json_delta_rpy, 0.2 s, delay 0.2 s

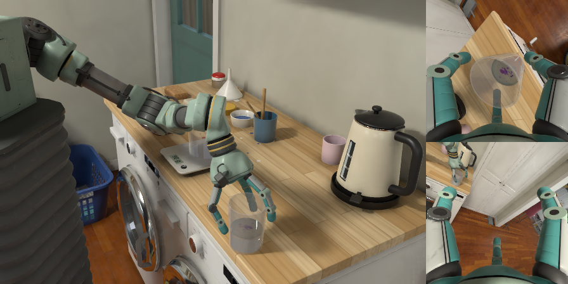R 303 -400 392, 87 46 -17, 49 -86 16, 142, tips 0 -82 147, 71 41 147, -71 41 147. L 654 66 82, 44 -19 -88, -75 -61 -24, 102, tips 0 60 147, 51 -29 147, -50 -29 147. Camera 784 -641 624, -26 85 -45, 96 29 0

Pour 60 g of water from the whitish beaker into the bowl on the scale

{"left": {"grip": 0.55, "thumb": {"thumb_x": 0.0, "thumb_y": -3.7, "thumb_z": 0.6}, "index": {"index_x": 0.3, "index_y": -0.2, "index_z": -0.4}, "middle": {"middle_x": -1.3, "middle_y": -1.6, "middle_z": -0.1}}}
